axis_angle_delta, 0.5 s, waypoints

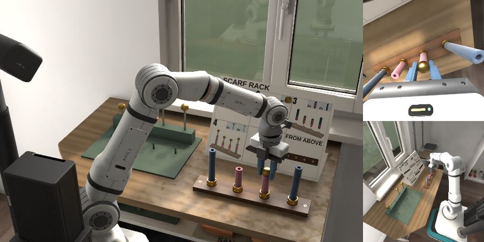R 395 -416 114, 0 0 -100, -34 -94 0, 29. Base. Camera -860 -609 1038, 81 31 -51, 35 -94 -1

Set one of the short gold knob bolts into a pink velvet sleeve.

position: 0.0 0.0 0.0; rotation: 0.00 0.00 -1.00 1.2; gripper: 4.5
base: 0.0 0.0 0.0
